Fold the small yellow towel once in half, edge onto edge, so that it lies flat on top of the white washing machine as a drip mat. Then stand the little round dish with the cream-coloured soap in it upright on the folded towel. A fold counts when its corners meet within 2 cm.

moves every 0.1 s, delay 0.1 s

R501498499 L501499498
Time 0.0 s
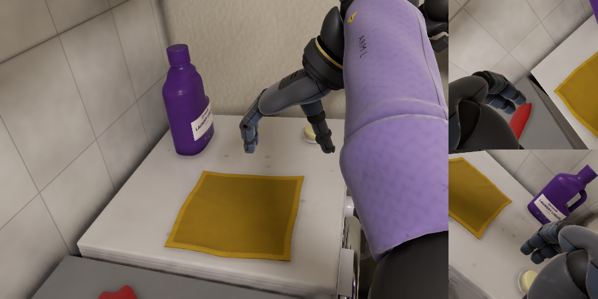C532 R576596440501600500405501531083t517489604i526592607m507592607e652599454 L515570358500600500595500469083t517511604i526408607m507408607e528547277

R501499499500500499500 L502496498e492510506
R502501499499500495500e494496502 L503489498e484521515
R502501499498500493500e490495504 L502485499e484525521
R500502499498500493500e489495503 L500487499e487525521
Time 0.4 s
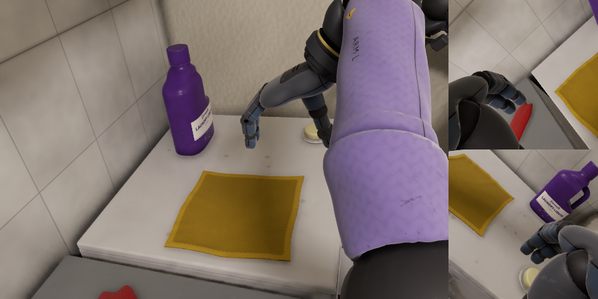C532 R576596440505600499405505531083t517489604i526592607m507592607e652598454 L515567358500600500595500469083t517511604i526408607m507408607e524551280

R499495499500500499500e486503504 L498495499e491520515
R499479498503500508500e488505503
R500479498503500509500
hold
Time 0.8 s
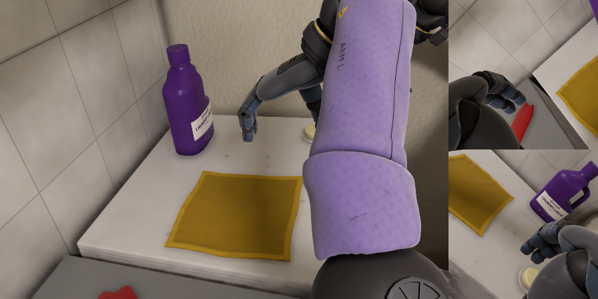C532 R576593440503600499405503531083t517489604i526592607m507592607e648598456 L515566358500600500595500469083t517511604i526408607m507408607e521559286

hold
hold
R500498499
R499499500
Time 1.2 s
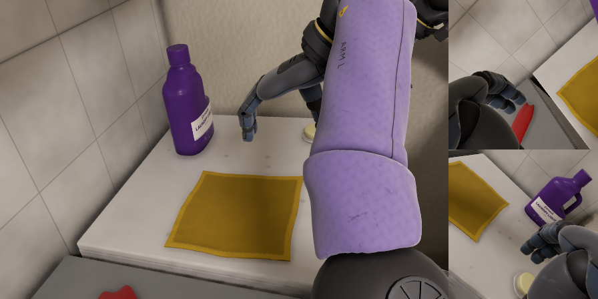C532 R576592440501600500405501531083t517489604i526592607m507592607e647599456 L515565358500600500595500469083t517511604i526408607m507408607e521559286

R498501501499500500500
R497502502
R496503503498501501500e496508501
R494505504498501502500e495509500
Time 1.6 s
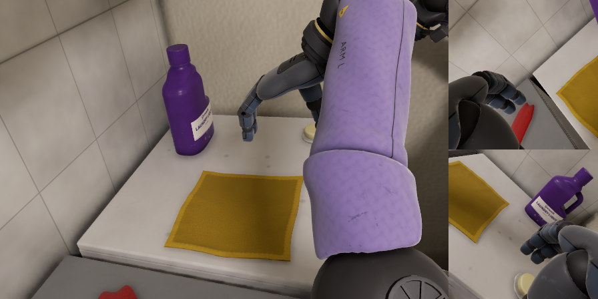C532 R575593441501600499405501531083t517489604i526592607m507592607e647599456 L515565358500600500595500469083t517511604i526408607m507408607e521559286

R491507505498500502500e495510500
R490508505498500501500e495508500
R488510505497500501500e493510500
R486510505497499502500e491512500
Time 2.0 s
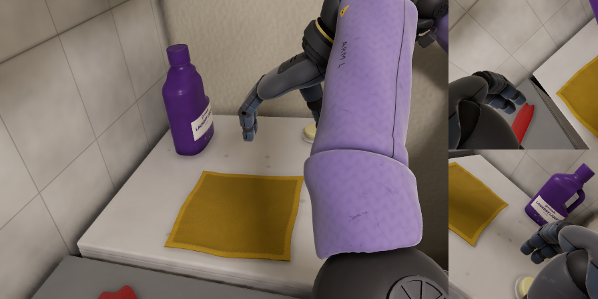C532 R570597443499600495405500531083t517489604i526592607m507592607e644604456 L515565358500600500595500469083t517511604i526408607m507408607e521559286

R484511503e489514501
R482513502498499501500e488512501
R481512501498498501500e487511500 L501498498
R479513499499497502500e484512499
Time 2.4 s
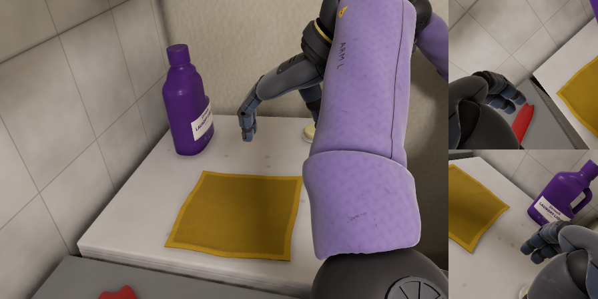C532 R563603445497600491404500530083t517489604i526592607m507592607e640609456 L515565358500600500595500469083t517511604i526408607m507408607e521559286

R477513497500496502500e482510499
R476513495500496501500e482509500
R476512493500496501500e481507500
R476511492501496501500e479507499
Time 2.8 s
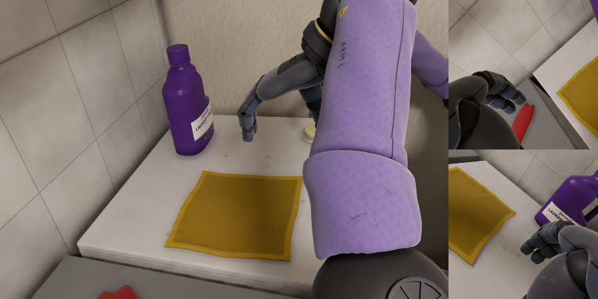C532 R552609444496599490403498524083t517489604i526592607m507592607e633613456 L515565358500600500595500469083t517511604i526408607m507408607e521559286

R477509490502495501500
R478508489503495501500
R478508489503495500500e481503499
R480506489503495500500e481501499
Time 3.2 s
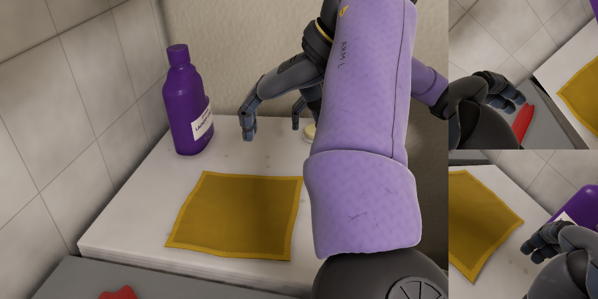C532 R542613441496600493401497517083t517489604i526592607m507592607e624616456 L515565358500600500595500469083t517511604i526408607m507408607e521559286

R482504489503496501500e483500498
R485504490503496501500e483501497
R488503491503497501500e486500498
R490502492503497500500e488499499
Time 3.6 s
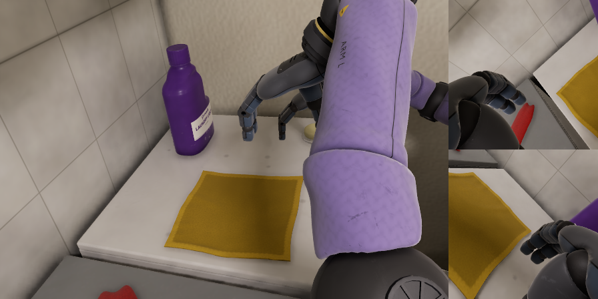C532 R534616437496600497401497510083t517489604i526592607m507592607e617616456 L515565358500600500595500469083t517511604i526408607m507408607e521558286

R492500494e490499499
R495499496502499501500e492500498
R498499497501499501500e496501499
Re498500499
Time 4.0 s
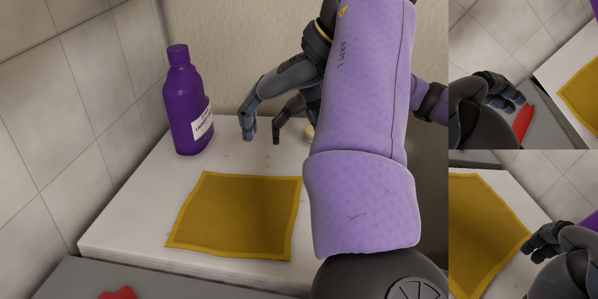C532 R530617436496600500400496508083t517489604i526592607m507592607e614615455 L515565358500600500595500469083t517511604i526408607m507408607e521559286

hold
hold
hold
hold
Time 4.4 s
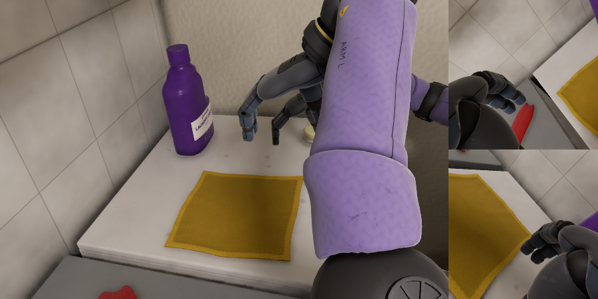C532 R530617435496600500400496507083t517489604i526592607m507592607e614615455 L515565358500600500595500469083t517511604i526408607m507408607e521559286

hold
R502497498
hold
hold
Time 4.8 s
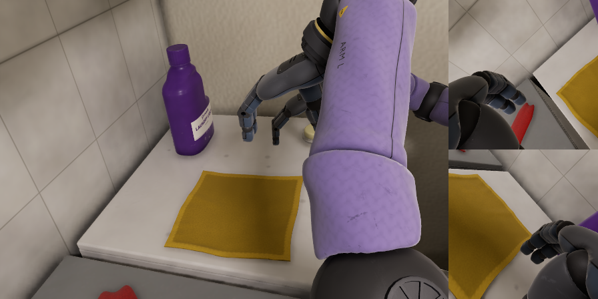C532 R530617435496600500400496507083t517489604i526592607m507592607e614615455 L515565358500600500595500469083t517511604i526408607m507408607e521559286

R501498498
hold
Rt500502501i500498500m500498500 Lt500498501i500502500m500502500
R501501499t500511501i500488500m500488500 L501508500500501500500t500489501i500512500m500512500e498501496
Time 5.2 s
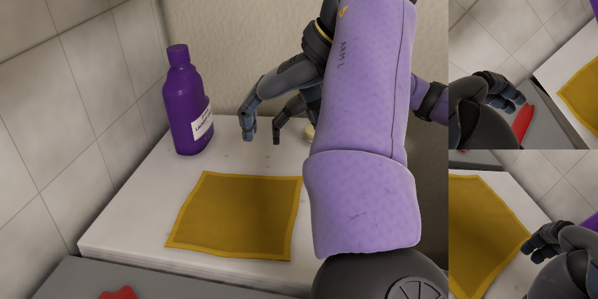C532 R530616435496600500400496507083t517489604i526592607m507592607e614615455 L515565358500600500595500469083t517511604i526408607m507408607e521559286

R501504499 L500521503e496503493
R501506499t500514501i500488500m500488500 L499534506500502501500t500486501i500512500m500512500e494505489
R501508499t500512500i500489500m500489500 L499544508501503501500t500488500i500511500m500511500e494504488
R501510499t500507501i500496500m500498500 L499549509501504501500t500493501i500504500m500502500e495503489
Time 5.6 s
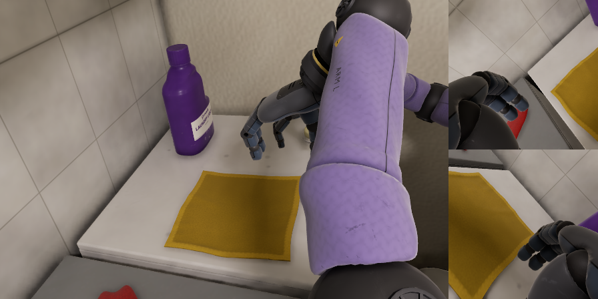C532 R530619435496600500400496507062t517502606i526579607m507579607e615616455 L514577360499600500594501467062t517498606i526421607m507421607e520559284

R501510499t500501500i500499500m500499500 L498551509501504501500t500499500i500501500m500501500e493512497
R501510499t500505500i500496500m500498500 L498551509501504501500t500495500i500504500m500502500
R501510498t501520497i500485498m500492499 L498551509500503500500t501480497i500515498m500508499
R501510498t500502500i500495500m500495500 L499550509500503500500t500498500i500505500m500505500
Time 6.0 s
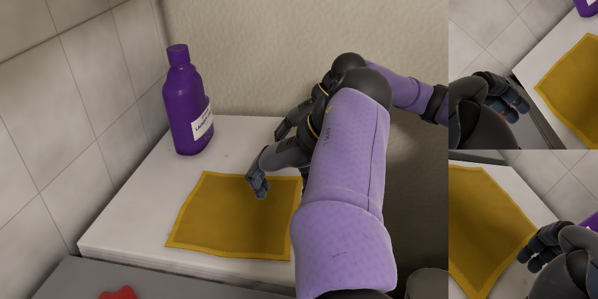C532 R531624435496600500400496507051t517508606i526575607m507575607e617617455 L513599365498600501592502461051t517492606i526425607m507425607e517564281

R501510499i500499500m500499500 L499550509501504501500i500501500m500501500
R501510499 L499548508501504501500
R501509499 L498544508501503501500
R501507499 L499536507500502501500
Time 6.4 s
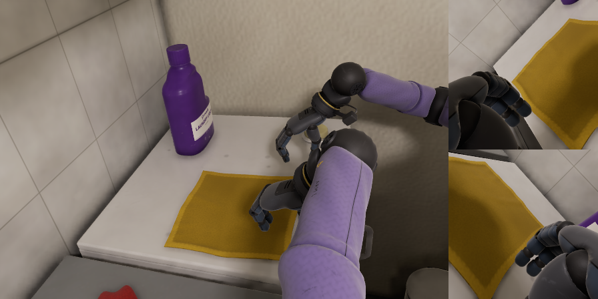C532 R531629435496600500400496507046t517510606i526571607m507571607e620619455 L513621369497600501590503456046t517490606i526429607m507429607e513577284

R501505499 L500527505500502501500
L500516502
hold
hold
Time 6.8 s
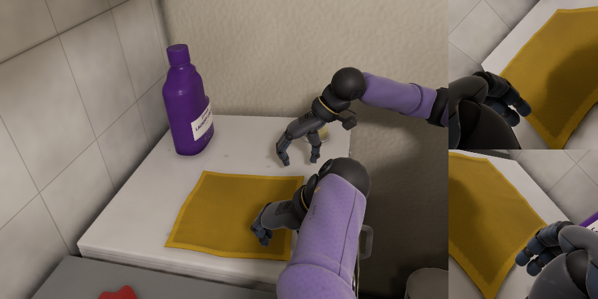C532 R531631435496600500400496507047t517509606i526571607m507571607e621619455 L512632371496600501589504454047t517491606i526428607m507428607e513584286

hold
hold
hold
L501497498
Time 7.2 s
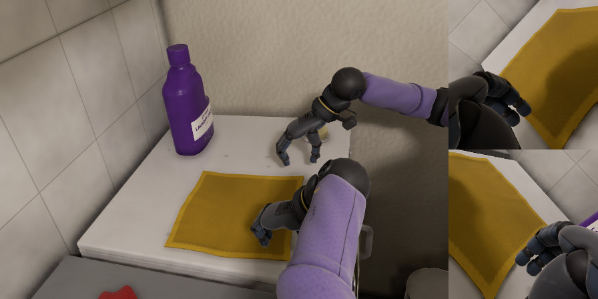C532 R531631435496600500400496507047t517509606i526571607m507571607e621619455 L512631371496600501589504454047t517491606i526428607m507428607e513584286

hold
hold
R500499498
R496501497 L499500502
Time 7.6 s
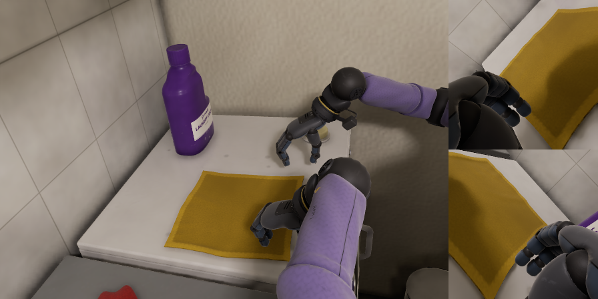C532 R531631435496600500400496507047t517509606i526571607m507571607e621619455 L512631371496600501589504454047t517491606i526428607m507428607e513584286

R492502495 L496502506
R489504492501500499500 L494505511
R487506491 L494507513501500500500
R488508492500500500500 L494509512
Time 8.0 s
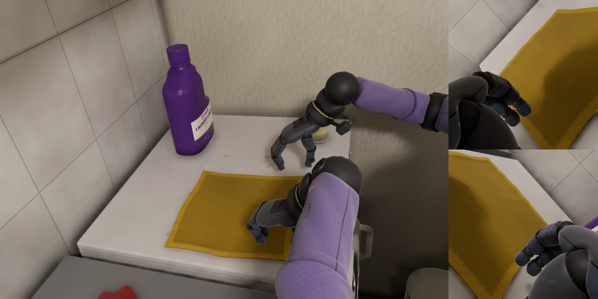C532 R527633433497600501400497507047t517509606i526571607m507571607e617621454 L510633375496600501589504454047t517491606i526428607m507428607e513585288

R491511494 L495511509
R495510496 L498511505
R499508497 L500508500
L501503498
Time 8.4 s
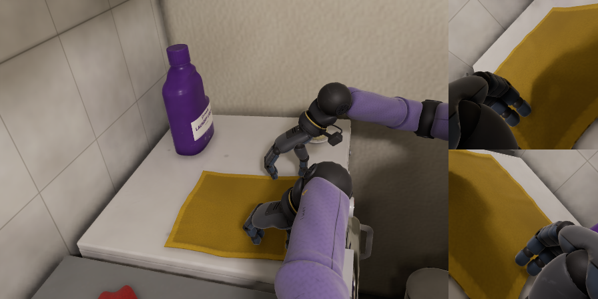C532 R523638431497600500400497508047t517509606i526571607m507571607e613625452 L508638379496600502589504454047t517491606i526428607m507428607e515589292

R501500499 L501500499
hold
hold
hold
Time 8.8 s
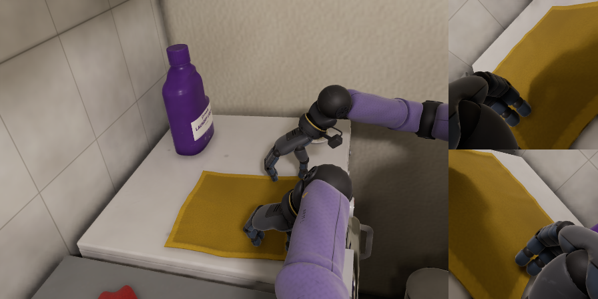C532 R523639431497600501400496508047t517509606i526571607m507571607e613625452 L509639379496600502589504454047t517491606i526428607m507428607e515590292

R501500499 L501500498
R501501499 L501501498
R501502499 L500502499
R500502499 L500502499
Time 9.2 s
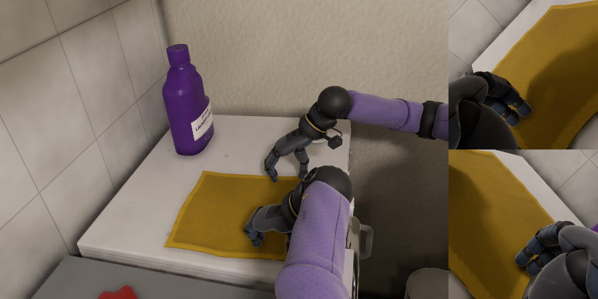C532 R523640431497600501400496508047t517509606i526571607m507571607e613625452 L509639379496600502589504454047t517491606i526428607m507428607e515590292

R500502499 L501502499
R501502498 L501502499
R501502498 L501502499
R501502499t500500499 L500502499
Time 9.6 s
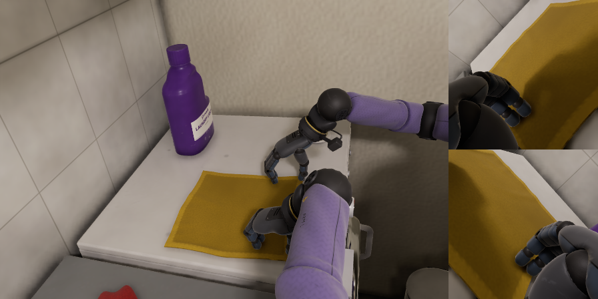C532 R523641431496600501400496508047t516509606i526571607m507571607e614626451 L509641379496600502589504454047t517491606i526428607m507428607e515591292

Lt500500499
hold
hold
Rt501500500 L501500499500500500500
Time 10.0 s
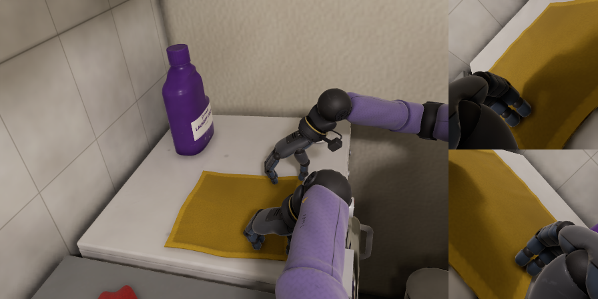C532 R523641431497600501400497508047t516509605i526572607m507572607e614626451 L509641379496600502589504454047t517491605i526428607m507428607e515591292

hold
L500501499
R501502499t501501501
hold
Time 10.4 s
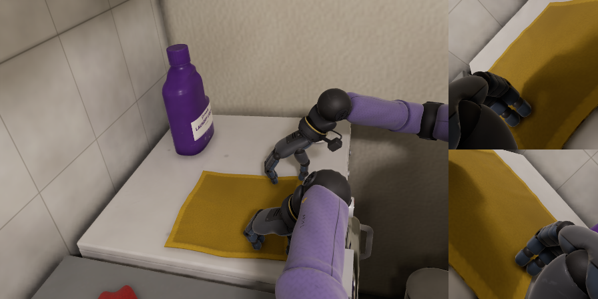C532 R523641431497600501400497508048t517509605i526572607m507572607e614626451 L509641379497600502589504454048t516492605i526428607m507428607e515591292

L501502498t501499501
hold
Lt501498501
R502503498t501510499i500493499m500496499 L501503499t501490499i500507499m500504499
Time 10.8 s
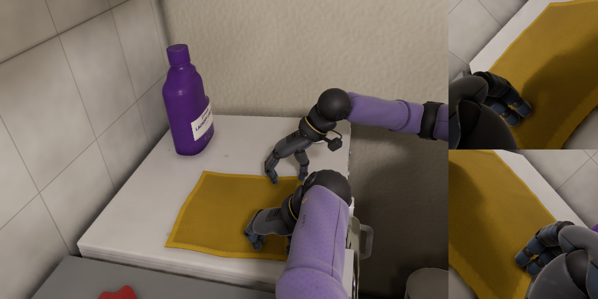C532 R523641431497600501400497508047t517509606i526572607m507572607e614626451 L509641379497600502589504454047t516491606i526428607m507428607e515591292

R503503497t501519497i500487497m500493499 L503503499t501481497i500513497m500507499
R504503497t502526495i500482496m500490499 L504503498t502473495i500518496m500510499
R503502497t502524495i500483496m500491499 L503502498t502476495i500517496m500509499
R503501497t502518495i500484496m500492499 L503501498t502482495i500515496m500508499
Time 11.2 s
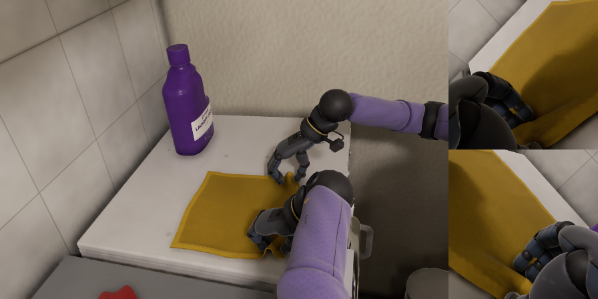C532 R524641431497600500400497508019t517527603i526561605m507561605e614626452 L510642379497600502589504454018t517472603i526439605m507439605e515592292

R504501497t501510497m500494499 L505501498i500513497m500506500
R505501498t500503500i500492498m500497500 L505502498t500498500i500508499
R505501498t500501501i500494499m500499501 L505502498t500499501
R504502498m500499501 L505502498t500500501m500501501
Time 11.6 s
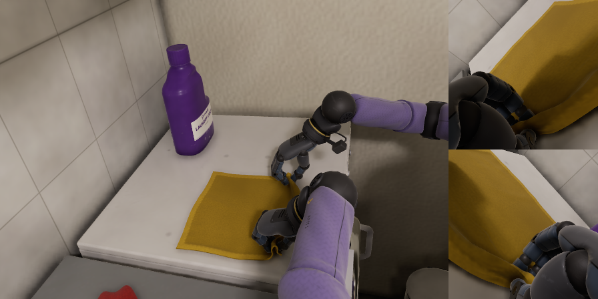C532 R525642430496600501400496508003t518536601i526554604m507554604e616626452 L511642379496600503589505454002t518464601i526446604m507446604e515592292

R504502498t500503500i500492499m500497501 L505503499t500498500i500507498m500502500
R505503497t500508497i500489496m500495499 L505504499t500495499i500508498m500503500
R505503497t501510496i500488496m500494499 L505504498t501492498i500509497m500504500
R505504498t501513495i500486495m500493499 L505503498t501488495i500512495m500506499
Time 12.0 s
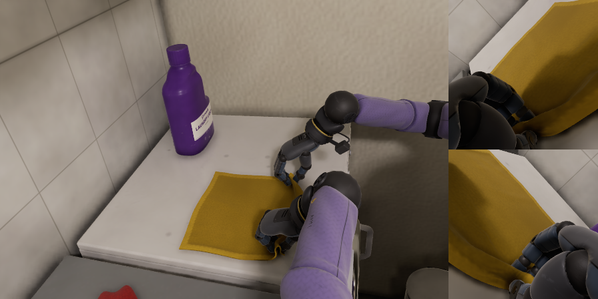C532 R526642429495600501400495508002t518536602i526553605m507553605e617626452 L512642379496600503589505455002t518464602i526447605m507447605e515592293

R504503498 L505504498t501487495i500513495
Rt501514494i500486494m500493498 Lt501487494i500514494m500507498
R503504498t501515494i500485494m500492498 L504503499t501486494
Ri500485493m500492497 L503503499i500514494m500507498
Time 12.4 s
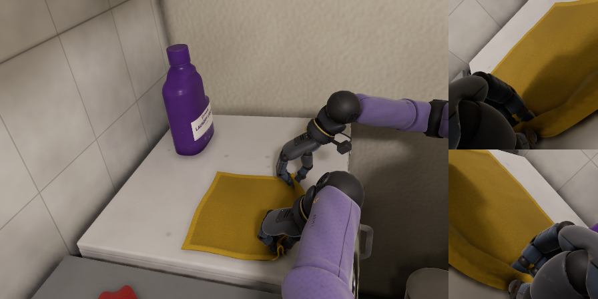C532 R527641429495600501400495508001t518535603i526552606m507552606e618625452 L513642378496600503589505455000t518464603i526448605m507448605e515592293

hold
Rt501516493 Li500514494
Lt502485494m500507498
R502502498i500484493 L502502498
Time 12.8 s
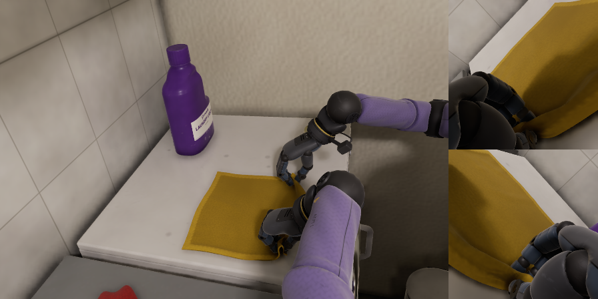C532 R527641429495600501400495508001t518536603i526552606m507552606e618625452 L513642379496600503589505455000t518464603i526448605m507448605e515592293

R499495499 L500495499t502485493
R495486500 L496485500t502484493i500515493m500508497
R490475501m500492497 L490475501
R487469502m500491497 L486470502i500515493m500508497
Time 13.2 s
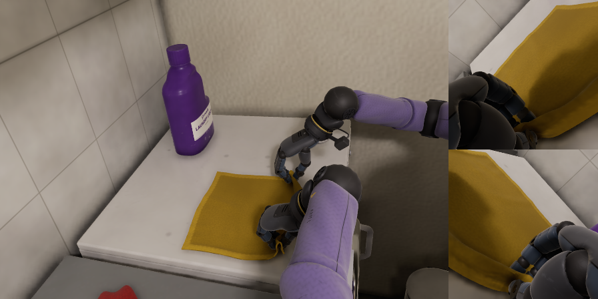C532 R525638430497600500400497508001t518535603i526552606m507552606e615625452 L512638379497600502589504454000t518464603i526449606m507449606e515591293

R483470503 L483471503500500499500
R480475504t501517492i500484492 L480475504
R476482504 L476482505t502483492i500516493m500508497e503491504
R474489505t501518492 L474489506
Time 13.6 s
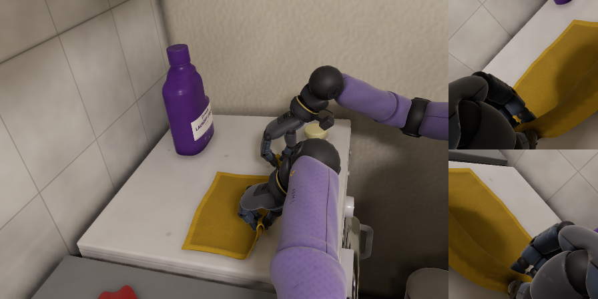C532 R517627431497600500400497507001t518535603i526551606m507551606e604622451 L503627381498600502589503454000t518464603i526449606m507449606e515586293

R474500505 L473499505
R475510505500500500500 L474510505m500509496
R478516504i500484492 L478516504t502482492i500516492
R482516504m500491496 L482517503
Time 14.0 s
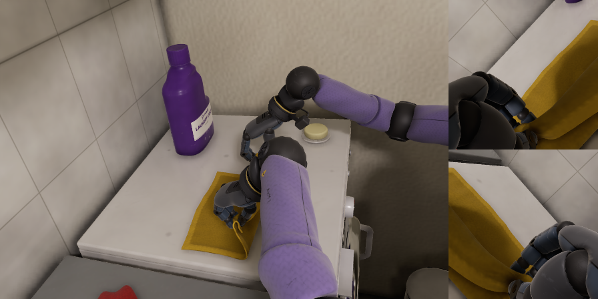C532 R506629434497600500400497507001t518535603i526551606m507551606e595621447 L492629384498600502589503454000t518464604i526449606m507449606e517586295

R488514502 L487515501
R493511500 L492512501
R497506500 L497506500
hold
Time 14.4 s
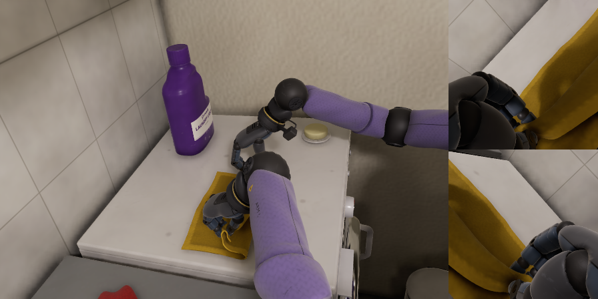C532 R501635436497600500400497507001t518535603i526551606m507551606e592624445 L487635386497600502589503454000t518464604i526449606m507449606e517591297

hold
hold
R498499499 L497499500
R495499500 L494500501
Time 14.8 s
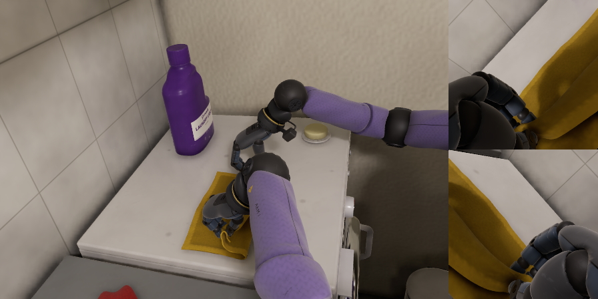C532 R501635436497600500400497507001t518535603i526551606m507551606e592624445 L486635386497600502589503454000t518464604i526449606m507449606e517591297

R493500501 L491501501
R491500501 L489501501
R490500501 L488501502
R491500501501500501500 L488501503500500501500
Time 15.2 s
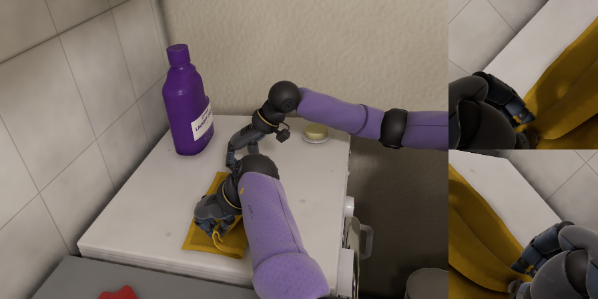C532 R497636437497600500400497507001t518535603i526551606m507551606e589624444 L482636387497600502589503454000t518464604i526449606m507449606e518592299

R494500501 L491501501
R496499501 L494500500
R497498500t500510496i500490495m500496498 L496499499t501490496i500509495m500504498
R498498499t499494501i500502499m500505500 L498498499t500506501i500497499m500495500
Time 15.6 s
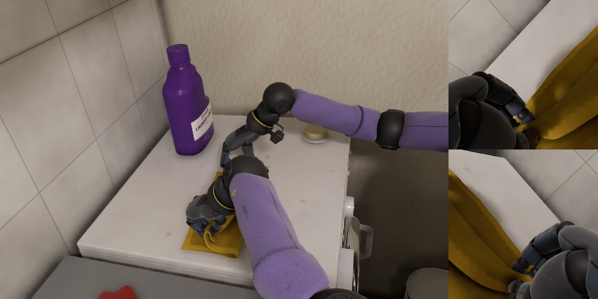C532 R494636438497600501400497507001t518535603i526551606m507551606e587623443 L478637388497600501589504454000t518464604i526449606m507449606e520593302

R498498498t498484502i500511500m500511500 L499498500t499517502i500489500m500488500
R498499499t498481502i500512500m500512500 L499498500t499520502i500488500m500488500
R497499499t499484501i500510500 L498499500501500501500t499518501i500490500m500490500
R495500500500500501500t500493500i500504500m500504500 L496500500501500502500t500508500i500496500m500496500
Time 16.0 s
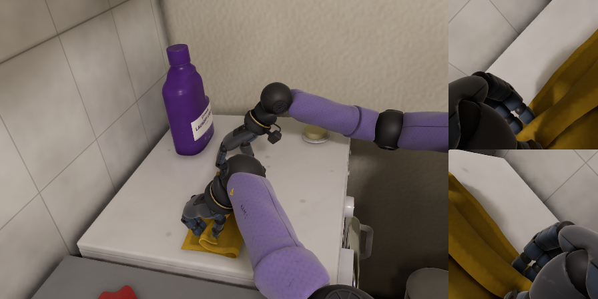C532 R493636438496600501400496507025t517521605i526561606m507561606e586623442 L476637389496600502589504455024t517479606i526439606m507439606e521593304

R491500501500500502500t500498500 L493500501502500504500t500502500
R488501502500500502500i500499500m500499500 L491500501503500505500t500499500
R484500503500500503500 L488500501504500508500
R482499504501500504500 L485499501504500510500e501502502
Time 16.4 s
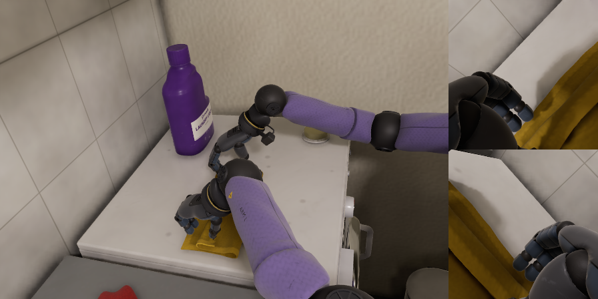C532 R488637439494600500400494507031t517517605i526563606m507563606e583623441 L473637390490599505588511455031t517483606i526437606m507437606e521594304

R483498506501500505500 L485497500505500510500
R485498507501500505500 L486496498505500510500
R487499508500500505500 L488500495505500509500e496511494
R489502507500500504500 L490503495504500507500e497513495
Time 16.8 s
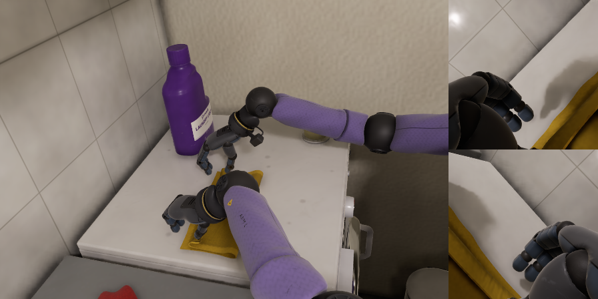C532 R480637442487599501401487507030t517517605i526563606m507563606e579622438 L466637391476596512586527456031t517483606i526437606m507437606e520594303

R494506504 L494506496502500504500e500511498
R498506502 L498506497501500502500
R501499500 L500499497
R501490499 L500491497
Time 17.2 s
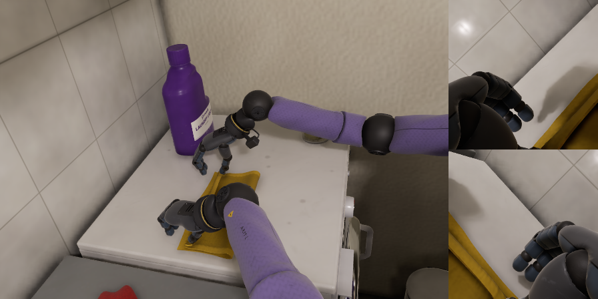C532 R478639444485599501401485507030t517517605i526563606m507563606e578622437 L463638390471594515584533457030t517482605i526437606m507437606e519598301

R503475500t499500500 L501476496
R506462501 L504463493
R511460503 L507460490
R513467504 L508467489
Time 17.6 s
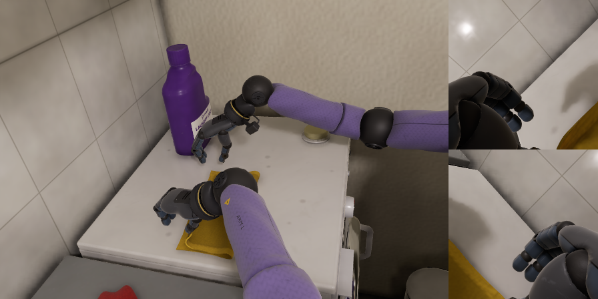C532 R479628445485599501401485507030t517517605i526563606m507563606e577618438 L464628389471594515584533457030t517482605i526437606m507437606e518594298

R509481502 L505481492
R503492500 L502493496
hold
hold
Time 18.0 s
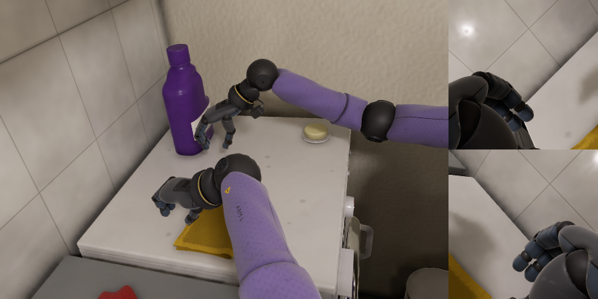C532 R482622446485599501401485507030t517517605i526563606m507563606e578615440 L465621386471594515584533457030t517482605i526437606m507437606e516590295

hold
hold
hold
L502499499
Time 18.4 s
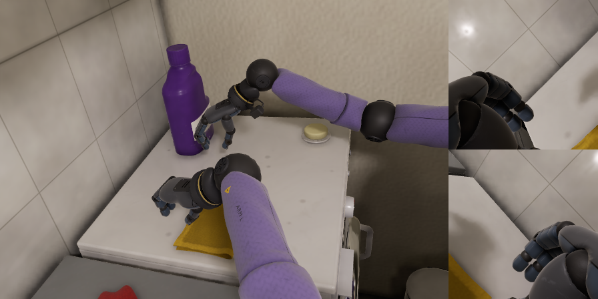C532 R482622446485599501401485507030t517517605i526563606m507563606e578615440 L465621386471594515584533457030t517482605i526437606m507437606e516589295

hold
hold
hold
Rt500497500i500503500m500503500
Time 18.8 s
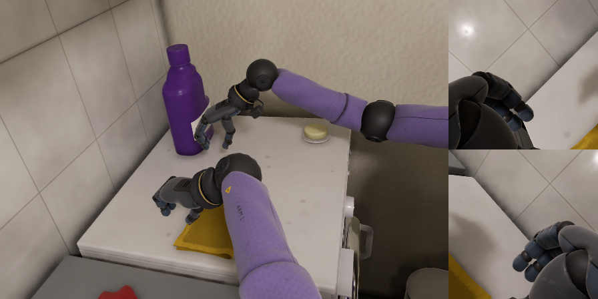C532 R482622446485599501401485507030t517517605i526563606m507563606e578615440 L465621386471594515584533457030t517482605i526437606m507437606e516590295

Rt500484501i500516500m500516500
Rt499469497i500534495m500529497
Rt500458488i500543489m500543488
Rt500466486i500533488
